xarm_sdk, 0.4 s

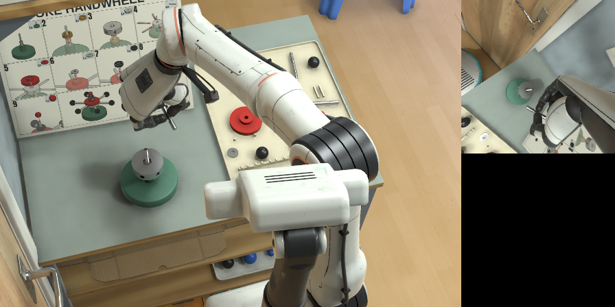R 538 163 1085, 25 -34 -91, -6 93 -37, 0, tips 25 54 154, 27 78 156, 9 64 92, -15 60 81, -31 58 74. Base. Camera -352 344 2333, 51 -19 -84, -30 -95 3
arm.set_servo_cartesian([538.1, 162.9, 1085.2, -158.0, 12.2, -171.3])
arm.set_gripper_position(0)
arm.move_thumb(24.6, 53.5, 154.2)
arm.move_index(26.6, 78.1, 156.5)
arm.move_middle(9.2, 63.6, 91.7)
arm.move_ring(-14.6, 59.6, 81.3)
arm.move_little(-30.9, 58.5, 74.2)
base.move(0.0, 0.0, 0.0)

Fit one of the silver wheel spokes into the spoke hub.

arm.set_servo_cartesian([515.6, 260.5, 1046.8, -155.5, 3.8, -140.7])
arm.set_gripper_position(1)
arm.move_thumb(24.9, 56.5, 152.4)
arm.move_index(27.2, 74.2, 154.6)
arm.move_middle(9.2, 63.1, 91.6)
arm.move_ring(-14.4, 59.4, 81.2)
arm.move_little(-30.0, 58.0, 74.7)
base.move(0.0, 0.1, 0.0)
